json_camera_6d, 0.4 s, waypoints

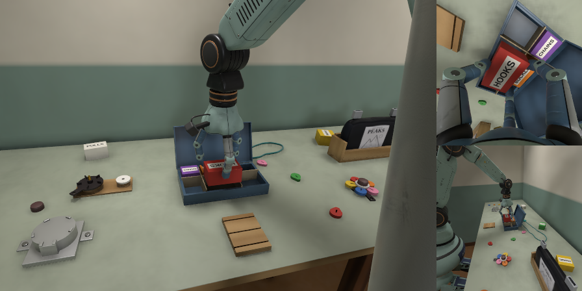R 6 42 619, -3 89 46, -27 -45 85, 67, tips 0 -43 147, 34 22 150, -35 21 151. Base. Camera 386, 4 -90 -44
{"arm": {"position": [0.006, 0.042, 0.619], "rotation": [-0.963, 0.098, -0.252, -0.269, -0.447, 0.853], "gripper": 0.067, "thumb": [0.000, -0.043, 0.147], "index": [0.034, 0.022, 0.150], "middle": [-0.035, 0.021, 0.151]}, "base": [0.000, 0.000, 0.000]}

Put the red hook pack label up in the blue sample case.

{"arm": {"position": [0.004, 0.044, 0.618], "rotation": [-0.963, 0.099, -0.252, -0.269, -0.447, 0.853], "gripper": 0.052, "thumb": [0.000, -0.032, 0.145], "index": [0.033, 0.016, 0.150], "middle": [-0.034, 0.014, 0.150]}, "base": [0.000, 0.000, 0.000]}
